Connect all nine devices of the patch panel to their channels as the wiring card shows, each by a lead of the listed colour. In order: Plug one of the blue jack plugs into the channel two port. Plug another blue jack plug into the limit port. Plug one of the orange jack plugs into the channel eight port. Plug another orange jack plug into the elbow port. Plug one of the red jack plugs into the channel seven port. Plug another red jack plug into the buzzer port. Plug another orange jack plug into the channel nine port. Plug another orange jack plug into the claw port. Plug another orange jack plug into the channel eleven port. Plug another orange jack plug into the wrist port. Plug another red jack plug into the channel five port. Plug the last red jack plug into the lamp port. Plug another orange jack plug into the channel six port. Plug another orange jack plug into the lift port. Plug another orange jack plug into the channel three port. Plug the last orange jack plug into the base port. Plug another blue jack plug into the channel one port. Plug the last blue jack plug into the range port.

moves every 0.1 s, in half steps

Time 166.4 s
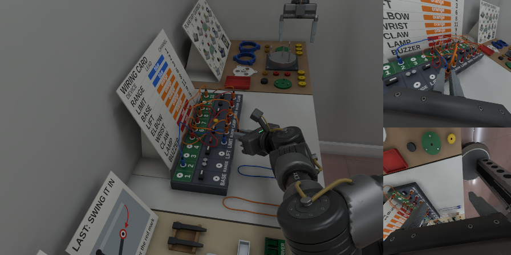C539 R593627527491591459597500478100e660565571 L529655434451543576584500554012e546607319

L483504503
L465508505
L448516507
L443522508e494494513
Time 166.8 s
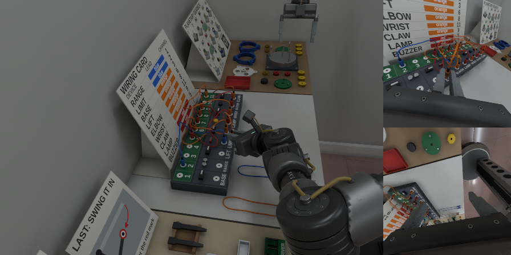C539 R593627527491591459597500478100e660565571 L523656434451544576584500554012e545606320

L455532505
L476538503
L493542500
L498534499
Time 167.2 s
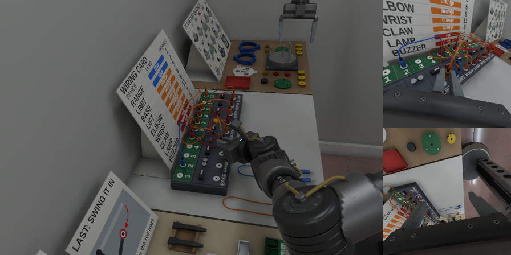C539 R593627527491591459597500478100e660565571 L516664435451544576584500554012e545610322

L500524500
L500516500
L500514500
L501516498
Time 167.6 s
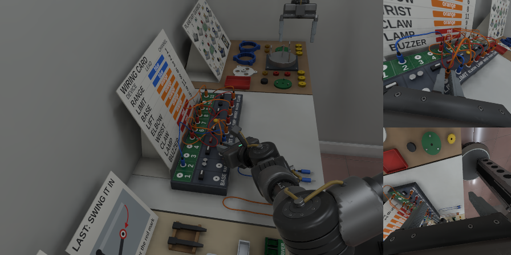C539 R593627527491591459597500478100e660565571 L516668435451543576584500554012e546613323

L501520498
L501530498
L501538498
L501546498
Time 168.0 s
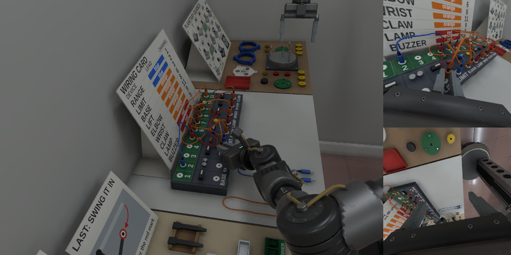C539 R594626527490591459597500478100e660565571 L516669435450540577584500554013e547616323

L502546497
hold
hold
hold
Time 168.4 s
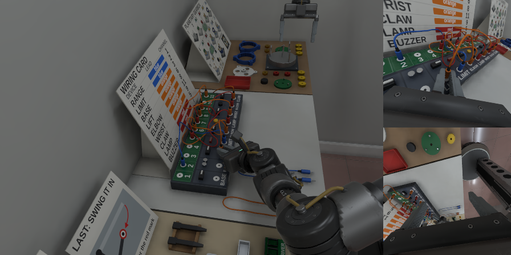C539 R594626527491591459597500478100e660565571 L516671435450540577584500554012e548617323

L501510498
L500500500
L500498500
hold
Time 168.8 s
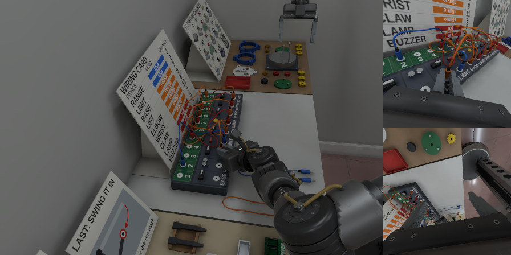C539 R593627527491591459597500478100e660565571 L516671435451543576584500554012e547616323

hold
hold
hold
L501500498500500500510
L501500498500500500506
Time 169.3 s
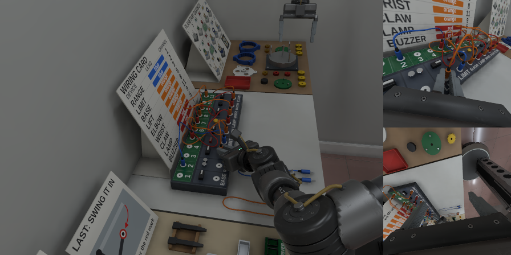C539 R593626527491591459597500478100e660565571 L516671435451543576584500554016e547616323

hold
hold
L500498500
L499486502
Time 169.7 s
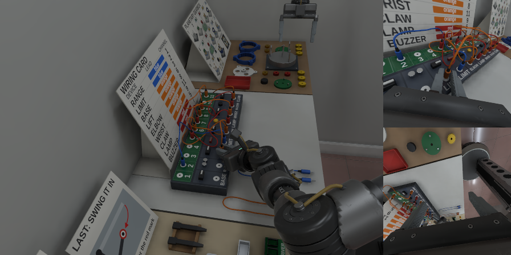C539 R593627527491591459597500478100e660565571 L516671435451543576584500554018e547615323

L499474502
L499470502e492474501
L499472502
L500484503
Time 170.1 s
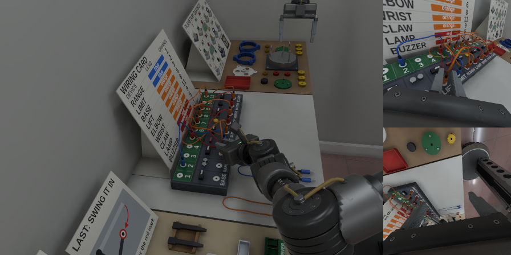C539 R593627527491591459597500478100e660565571 L516665436451543576584500554018e546611323

L500494500
hold
L498500499500500500482
hold
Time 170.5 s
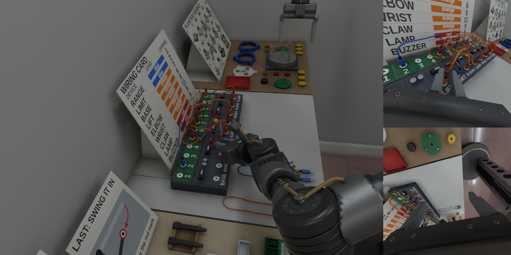C539 R593627527491591459597500478100e660565571 L516665436451543576584500554013e545610323

L500500500
hold
L500502500
L500512500
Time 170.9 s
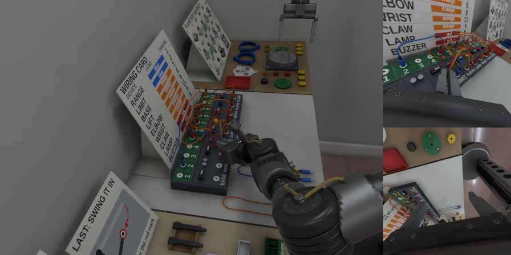C539 R593626527491591459597500478100e660565571 L516665436451543576584500554006e545610323

L500522500
L503532500
L501538498
L501530498
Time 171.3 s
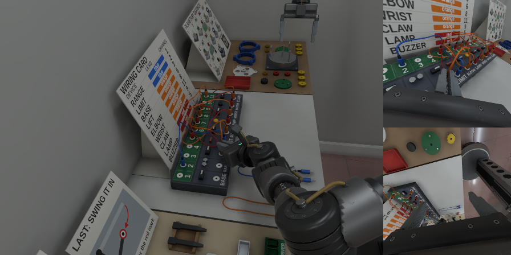C539 R594626527491591459597500478100e660565571 L516666436450540577584500554006e546613323

hold
hold
L501514498
L501500498
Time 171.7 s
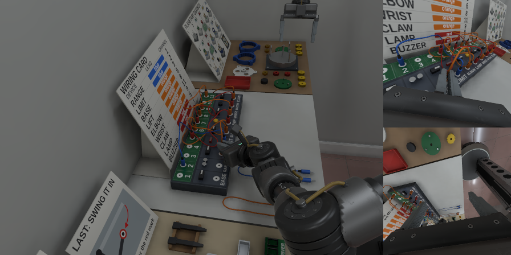C539 R593627527491591459597500478100e660565571 L516666436451542576584500554006e546613323

L501498498
hold
hold
hold
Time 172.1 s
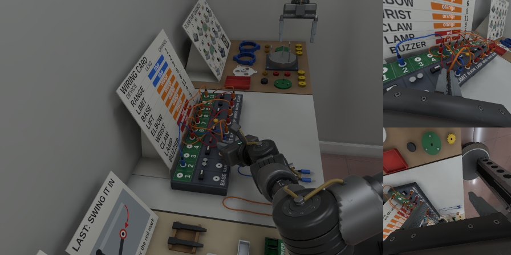C539 R593626527491591459597500478100e660565571 L516666436451543576584500554006e546612323

L500502500
L500506500500500500519
L501508498
hold
hold
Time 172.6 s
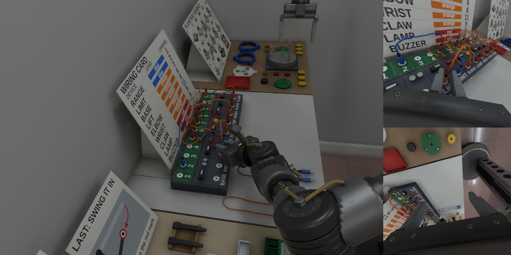C539 R593627527491591459597500478100e660565571 L516667436451543576584500554025e546612323

hold
hold
L501496498
L510480485
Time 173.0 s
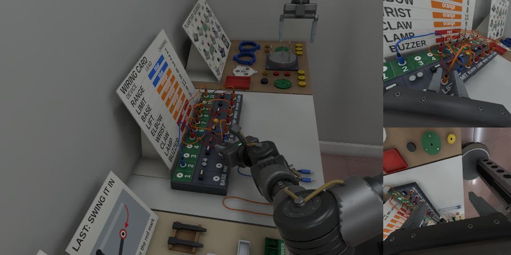C539 R593626527491591459597500478100e660565571 L516667436451543576584500554025e546612323

L519460469
L529446452498500499500
L535440447493498495500e507440449
L536436452485492490500e492404473
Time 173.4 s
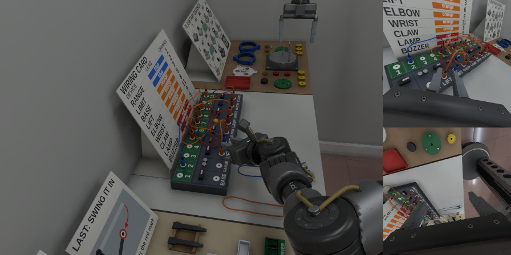C539 R593626527491591459597500478100e660565571 L522657427451545575584500554025e548604313

L535434461477488484500e482370512
L530436468474486481500e478342541
L528438468472484480497e484328567
L525444464472482478500
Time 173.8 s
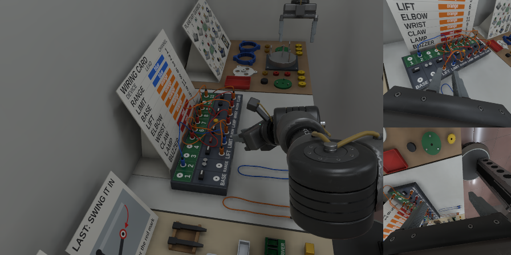C539 R593627527491591459597500478100e660565571 L529643420452562562579499562024e544574319

L527456462470480476500
L527470462470482476500
L528484464473482476500
L531498463474482474500
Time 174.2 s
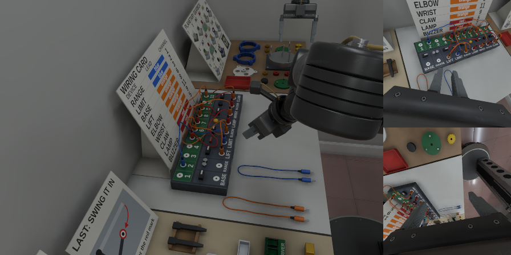C539 R593627527491591459597500478100e660565571 L535636412457580543570499571022e547550331

L531506463474482474500
L531514466474482474500
L533522467477482474500
L533528467478484472500
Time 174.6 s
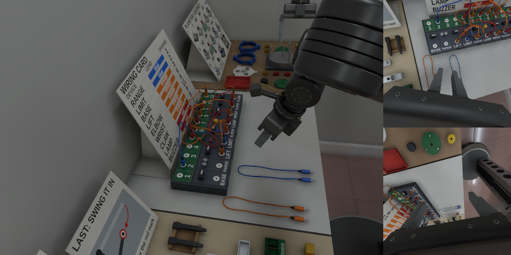C539 R593627527491591459597500478100e660565571 L542639405469592523560500580022e549542339

L533534467479484471500e497498525
L534538465479484471500
L535542468481484472500
L536546469484484471500
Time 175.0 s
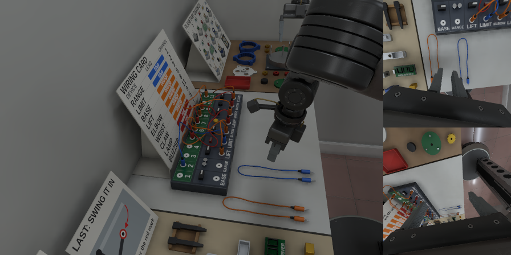C539 R593627527491591459597500478100e660565571 L549647398488599507550500586022e548544343

L536548469485484470500
L535548468485484470500
L535548468485484470500
L536548469486484471500
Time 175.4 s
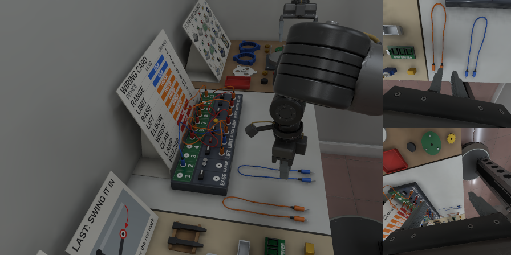C539 R593627527491591459597500478100e660565571 L557657391510599496540500592022e544553344

L538548471488484469500
L534544473489484470500
L529540476491486471500
L526532481493488478500
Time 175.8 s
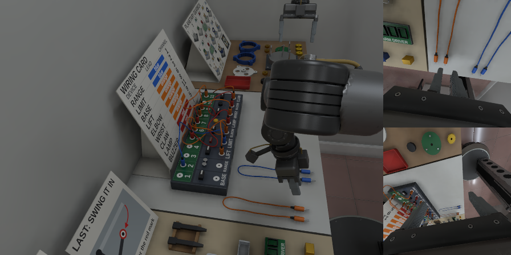C539 R593627527491591459597500478100e660565571 L564667386532594490529500596022e541563342

L519522487496492485500
L510510493499496492500e497524490
Le499520492
hold
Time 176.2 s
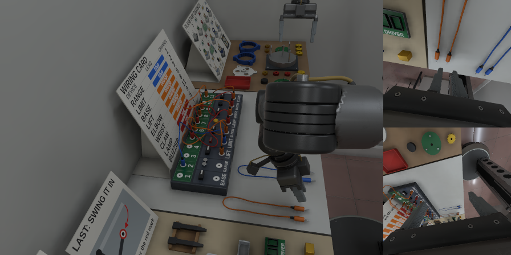C539 R593627527491591459597500478100e660565571 L567670384539591490525500597022e540569340

L500500500
L500500500
hold
L500502500498500499500
L500506500497500493500
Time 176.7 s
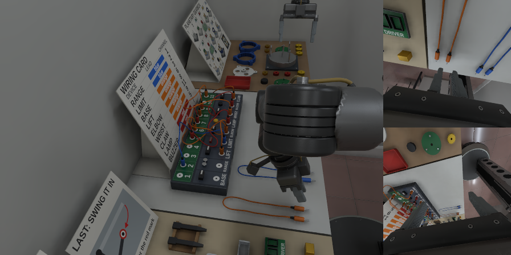C539 R593627527491591459597500478100e660565571 L567670384539591490525500597022e540569340

L500514500496500488500
L498522499494500481500
L497526500493502475500
L497528500494502474500e492546529
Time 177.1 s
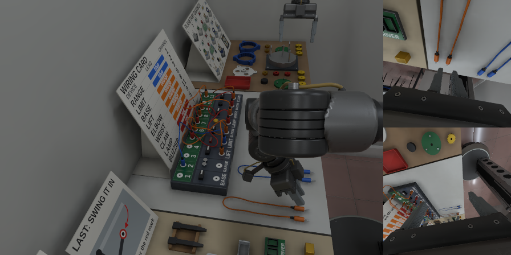C539 R593627527491591459597500478100e660565571 L566674384551585486526500597022e538575345

L497528500494500474500e493554527
L500526500493500478500e496550529
L500524500494502484500
L500524500497500490500
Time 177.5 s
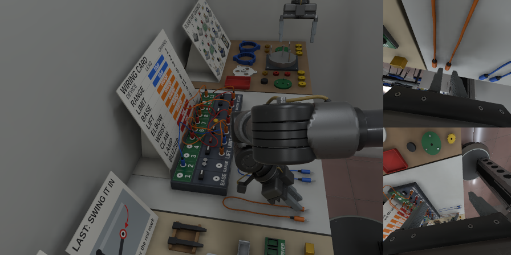C539 R593627527491591459597500478100e660565571 L566679384564575483526500596022e537585351

L500524500
L500516497
L500506497500502500500
hold
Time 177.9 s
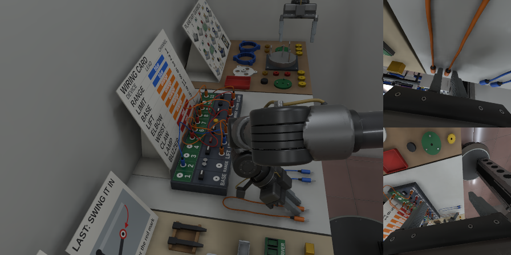C539 R593627527491591459597500478100e660565571 L566683384565574482526500596022e537588353

hold
hold
L500500500500500500478
hold
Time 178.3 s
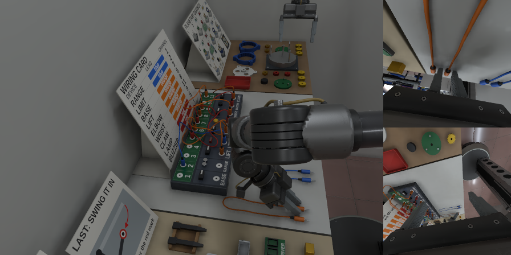C539 R593627527491591459597500478100e660565571 L566683384565573482527500596018e537588353

hold
hold
L499488502502498504500
L498468503502498511500
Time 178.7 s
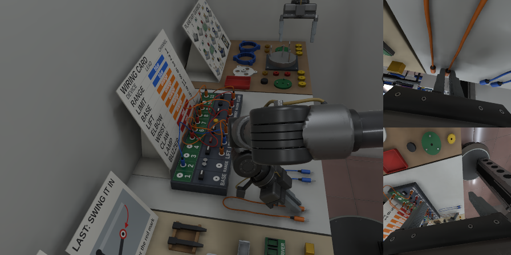C539 R593627527491591459597500478100e660565571 L566682384565574483526500596012e537587352

L491446506504496518500
L480432515507494525500
L465426529508494530500
L453428542508494533500
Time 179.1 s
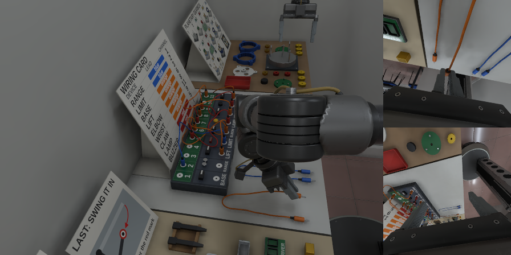C539 R593626527491591459597500478100e660565571 L561669387551585488523500597012e538575345

L441430552507492535500
L437434554507492535500
L436444555507492535500e513440524
L436456555506492536500
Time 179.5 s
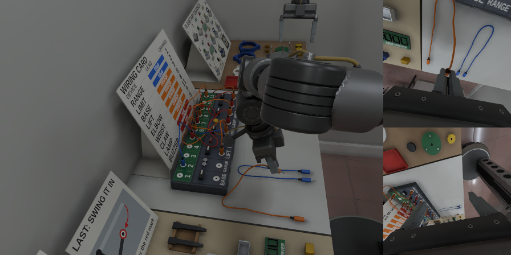C539 R593627527491591459597500478100e660565571 L549655398529596495517500598012e541561347

L437468554506494536500
L436476553506494536500
L435480554506492536500
L436484553505492538500
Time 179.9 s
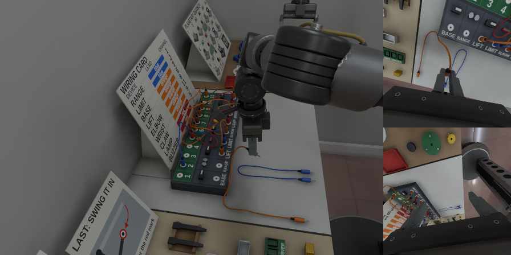C539 R593627527491591459597500478100e660565571 L535649410503600500512500599012e543555354

L436488553503492537500
L436492553503494537500
L436496553503494537500
L436498553502494538500e510498561
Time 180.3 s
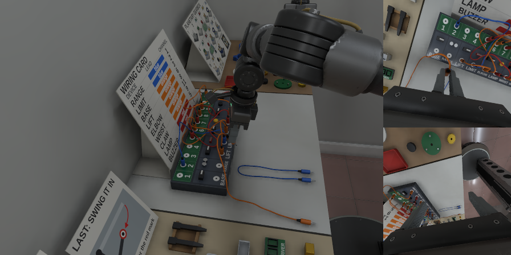C539 R593627527491591459597500478100e660565571 L521647421477597501507500600011e544554365

L437498551502492538500e513502565
L437498551502492538500e513510565
L439500552502494536500e513518568
L437502551501494537500e517522573
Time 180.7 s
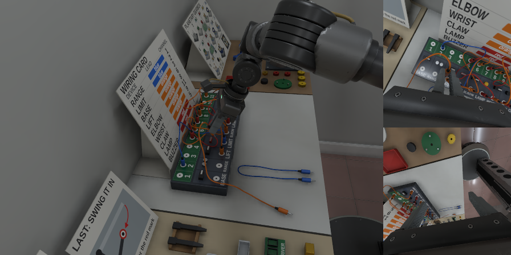C539 R593627527491591459597500478100e660565571 L508647432453588501502500600011e546556379

L438502549501492537500
L443500546500494534500
L453498538499496529500
L466500527499496522500
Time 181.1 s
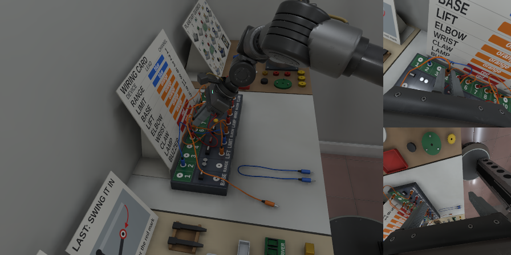C539 R593627527491591459597500478100e660565571 L496647442433574498497500600012e550561393

L480502515500496514500e505526521
L489500505e497522505
L496502502500500503500e495514497
hold
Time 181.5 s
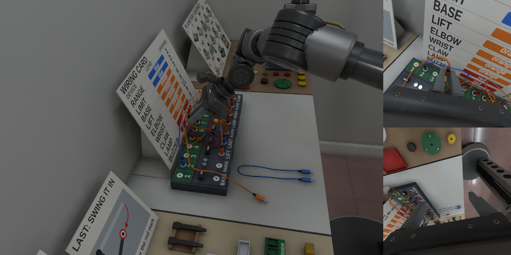C539 R593627527491591459597500478100e660565571 L493647444428570497495500600012e550566396

L500500500
hold
hold
hold
L489506480499500502500
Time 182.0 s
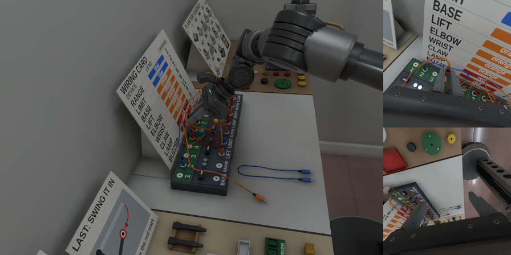C539 R593627527491591459597500478100e660565571 L493647444428570497495500600012e550566396

L481516462500500503500
L478538455500500503500
L480558459500500503500e476546468
L487568476e481560479
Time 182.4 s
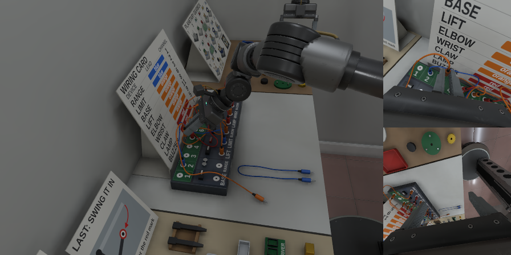C539 R593626527491591459597500478100e660565571 L489654436427568497495500600012e546571389

L496566492e489558495
L500556500e496548502
L502542501e498538499
L501528498e496530495
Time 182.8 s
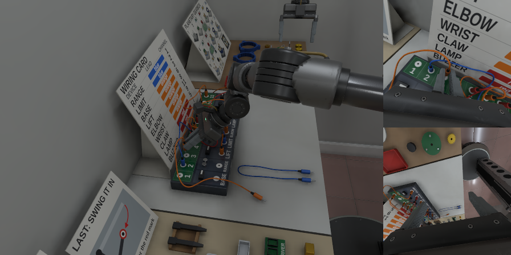C539 R593627527491591459597500478100e660565571 L488666435427568497495500600012e545581389

L501518498e497526490
L500514500
L500516500
L500518500
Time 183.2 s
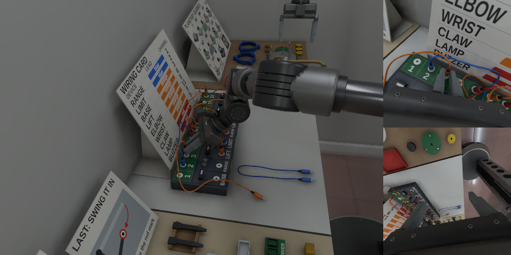C539 R593626527491591459597500478100e660565571 L488669435427568497495500600012e544586388

L500526500
L500528500
L500532500
L500526500
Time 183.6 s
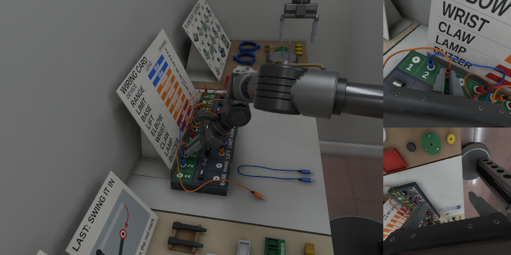C539 R594626527491591459597500478100e660565571 L488672435425566497495500600012e545588388

hold
hold
L500510500
L500500500
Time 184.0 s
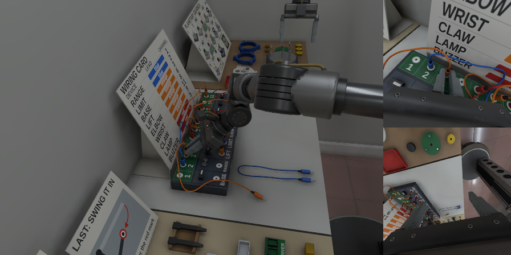C539 R594627527491591459597500478100e660565571 L488672435425566497495500600012e545588388

L500498500
hold
L500498500
hold
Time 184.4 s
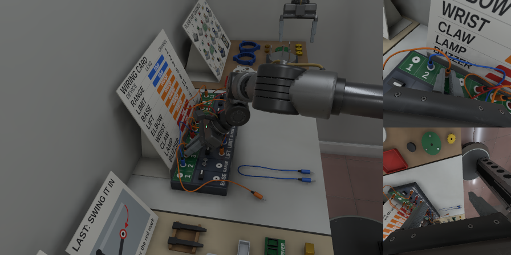C539 R593627527491591459597500478100e660565571 L488672435427568497495500600012e544587388

hold
L500502500
L500508500500500500513
hold
hold
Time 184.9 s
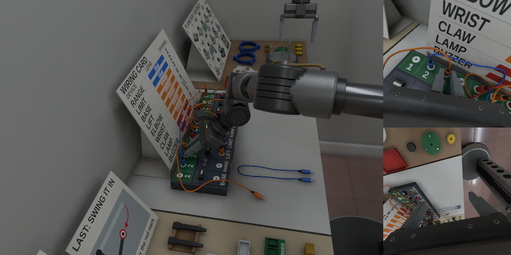C539 R593626527491591459597500478100e660565571 L488672435427568497495500600023e544588388

hold
L502498501
L517476500
L533454502
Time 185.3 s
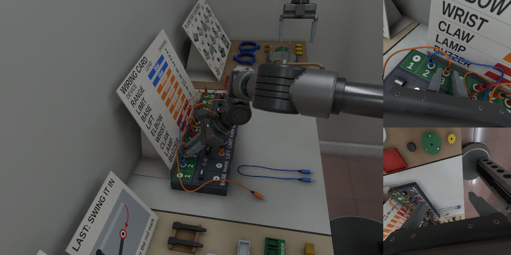C539 R593627527491591459597500478100e660565571 L490670435427568497496500600025e544587388

L549436500
L563430501e507440507
L571426496499502494500e514416512
L571432489498506489500e518398506
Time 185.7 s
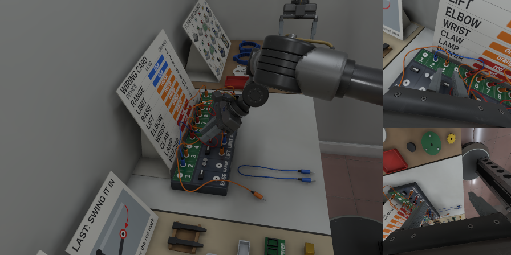C539 R593627527491591459597500478100e660565571 L504655435428569498497500600025e545574388

L559452476499510480500e506410470
L547476462498514472497
L537490455497518466500
L534492455497518466500
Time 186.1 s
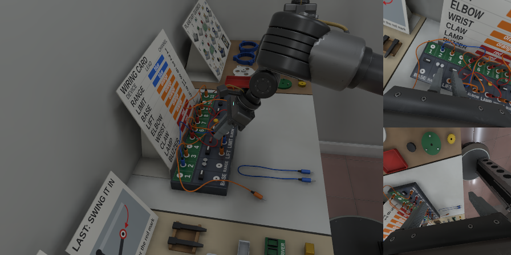C539 R593627527491591459597500478100e660565571 L513650428443582504508500600022e545560378

L534492458497518466500
L539494459495518465500
L537498458493520465500
L536504457493520465500
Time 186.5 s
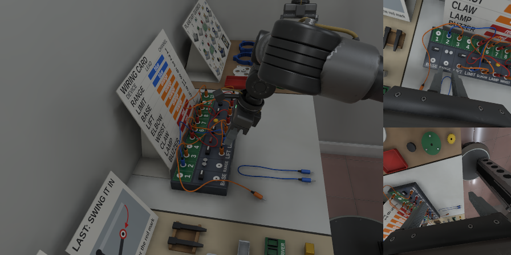C539 R593627527491591459597500478100e660565571 L521649419465593507522501598022e542557362

L537512455493518465500
L538518456492518467500
L538526456490518469500
L537532455489518470500
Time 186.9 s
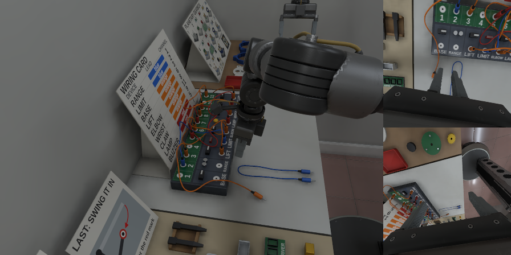C539 R593627527491591459597500478100e660565571 L529653410488599504535500594022e541559352

L535540454488518469500
L535546454486518468500e493524495
L534550455486518471500e493526503
L531550460487516476500
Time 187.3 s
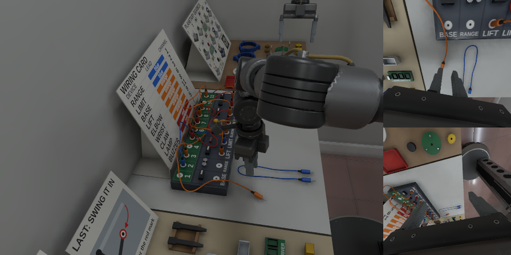C539 R593626527491591459597500478100e660565571 L536663400510599495547500588022e540564350

L526544467489512480500
L516532477492508487500
L508516489495504494500
L503506495497502498500
